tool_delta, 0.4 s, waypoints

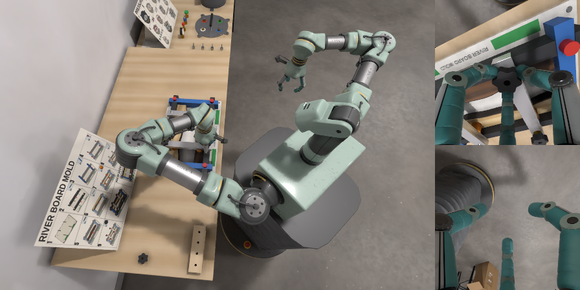R 329 832 712, 0 100 0, 91 1 40, 64, tips 0 -40 147, 35 20 147, -35 20 146. L -62 906 438, -1 100 -1, 4 -1 -100, 27, tips 0 21 145, 18 -12 145, -19 -11 146. Base. Camera 1002, -1 90 43, 100 1 0

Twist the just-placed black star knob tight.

R500500500500500500499t500499499i500500500m499500500 L501500500500500501506t500504500i503498501m497499501 B500500500
